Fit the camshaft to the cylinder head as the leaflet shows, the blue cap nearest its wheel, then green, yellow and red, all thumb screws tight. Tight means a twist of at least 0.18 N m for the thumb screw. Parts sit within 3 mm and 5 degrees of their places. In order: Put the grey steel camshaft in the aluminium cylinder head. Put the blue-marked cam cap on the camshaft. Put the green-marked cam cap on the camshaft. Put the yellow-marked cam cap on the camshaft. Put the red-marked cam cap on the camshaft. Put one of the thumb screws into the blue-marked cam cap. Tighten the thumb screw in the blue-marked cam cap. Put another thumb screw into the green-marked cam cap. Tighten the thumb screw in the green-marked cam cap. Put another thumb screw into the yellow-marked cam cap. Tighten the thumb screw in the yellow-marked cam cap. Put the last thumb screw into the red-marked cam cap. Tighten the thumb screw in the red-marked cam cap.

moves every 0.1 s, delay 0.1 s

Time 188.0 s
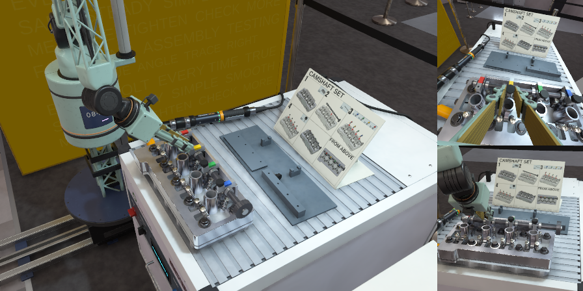C539 R470701499560573533550499413024e402528508

R501499500
R501499501
hold
R501500501
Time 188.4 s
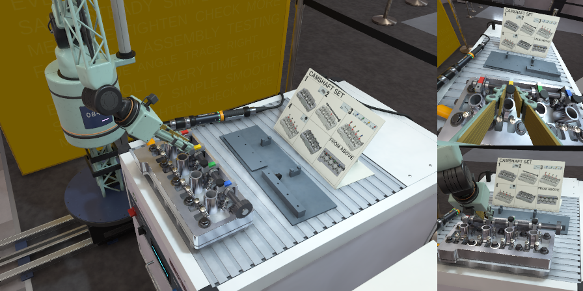C539 R470701499560573533549498413024e402528509

R501501501
R501502500
R501502500
hold
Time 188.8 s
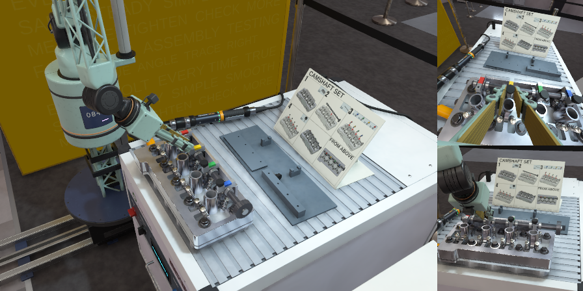C539 R470701500560573533550498413024e402528509

hold
R500500500
R501498500
R501498499
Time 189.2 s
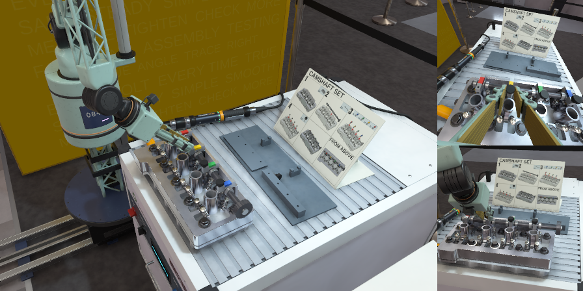C539 R470701500560573533550498413024e402528509

hold
hold
hold
R500501500
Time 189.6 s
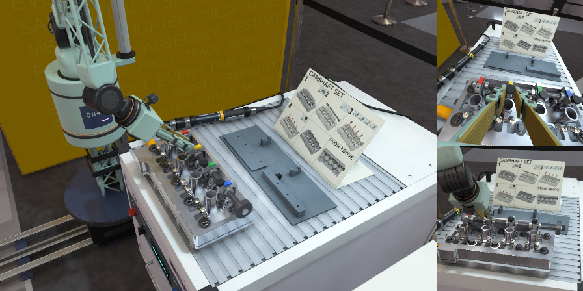C539 R470700499560573533550498413024e402528509

R500502500
R500502500
R500502500
R500503500
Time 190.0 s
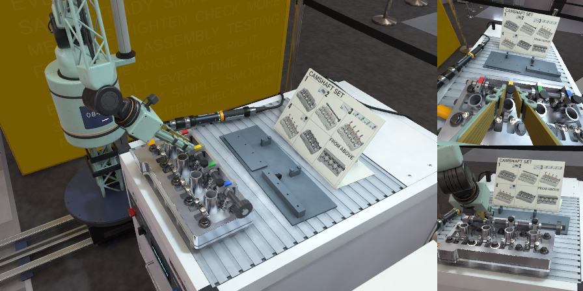C539 R470701499560573533550498413024e402528509

hold
hold
R501503500500500501512
hold
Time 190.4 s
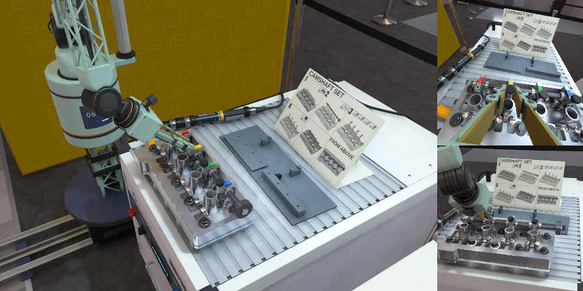C539 R470701499560572533550499413024e402529508

hold
hold
R500501501
hold
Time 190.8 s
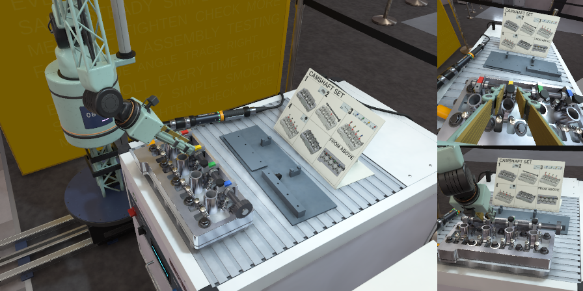C539 R470702499560573533550499413036e403529508

R500500500499499501500
R501499500498496503500
R502499500496493506500
R503498500495490509500
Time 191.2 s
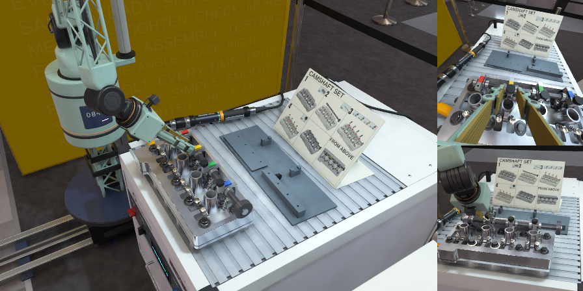C539 R470702499557575534553498415036e403528509

R504498500493488510500
R504498500492488511500
R504498501490488512500
R504498501490488512500
